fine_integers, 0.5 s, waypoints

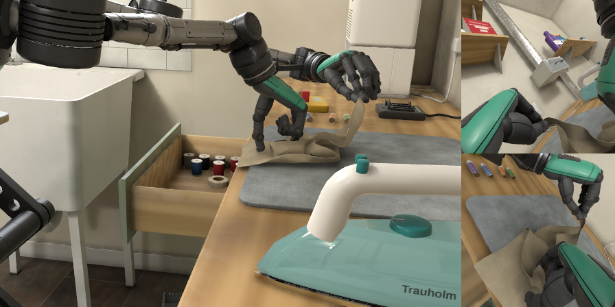R 567 185 201, -7 -4 -100, 90 42 -8, 29, tips 15 16 124, 15 76 126, 6 44 74, -10 41 66, -22 39 59. L 715 241 289, 46 -67 -58, -32 49 -81, 0, tips 22 -44 124, 17 -52 126, 5 -43 122, -13 -47 121, -28 -49 109. Camera 607 -720 471, -13 94 -31, 99 15 3
56728,18546,20062,-16660,-26175,1119,2853,1472,1619,12430,1520,7558,12559,616,4387,7383,-983,4066,6585,-2164,3949,5910,71477,24111,28939,-7514,24603,-12591,0,2181,-4356,12356,1651,-5197,12563,471,-4347,12224,-1270,-4679,12126,-2764,-4922,10914

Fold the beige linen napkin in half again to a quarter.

56635,18775,20097,-16658,-26176,1115,1609,1485,2373,12432,1532,6441,12567,615,4387,7392,-985,4068,6599,-2105,3957,5888,71473,24108,28940,-7508,24610,-12586,0,1821,-6221,11501,1972,-3567,11981,474,-4302,12197,-1265,-4709,12161,-2764,-4982,10919
